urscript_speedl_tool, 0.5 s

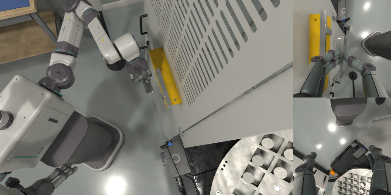R -278 613 -106, 0 100 0, 49 0 87, 126, tips 0 -75 146, 12 74 147, -12 74 147. L -18 822 345, 25 95 -19, -94 19 -29, 0, tips 0 11 144, 12 -7 146, -12 -6 147. Camera 1270, -1 96 30, 100 1 0

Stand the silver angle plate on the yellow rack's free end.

speedl(in_tool([0.001, 0.000, 0.000, 0.00, 0.00, 0.00]), a=5) # right
rq_move(0) # right
set_thumb([0.000, 0.000, 0.000]) # right
set_index([0.000, 0.000, 0.000]) # right
set_middle([0.000, 0.000, 0.000]) # right
speedl(in_tool([-0.178, -0.124, -0.084, 0.02, 0.00, -0.05]), a=5) # left
rq_move(255) # left
set_thumb([0.000, 0.000, 0.000]) # left
set_index([0.000, 0.000, 0.000]) # left
set_middle([0.000, 0.000, 0.000]) # left
